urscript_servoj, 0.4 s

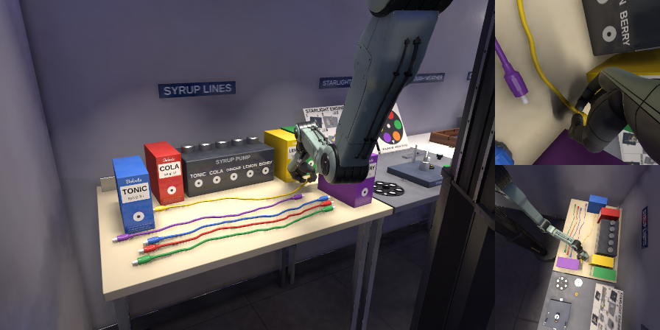R joints 70 20 77 -9 -65 -48, 241 -598 880, -52 -26 -82, 77 -55 -31, 0, tips 22 43 129, 25 65 130, 8 54 75, -14 52 67. Torso joints 767. Base. Camera 193 595 1364, 24 -91 -33, -97 -25 -1
servoj([1.2209, 0.3470, 1.3431, -0.1503, -1.1365, -0.8322])
rq_move(255)
set_thumb([0.022, 0.043, 0.129])
set_index([0.025, 0.065, 0.130])
set_middle([0.008, 0.054, 0.075])
set_ring([-0.014, 0.052, 0.067])
set_torso([0.767])
set_base([0.000, 0.000, 0.0000])

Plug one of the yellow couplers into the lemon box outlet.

servoj([1.1662, 0.4502, 1.2196, -0.2253, -1.3030, -1.1676])
rq_move(254)
set_thumb([0.024, 0.057, 0.122])
set_index([0.028, 0.052, 0.123])
set_ring([-0.014, 0.051, 0.067])
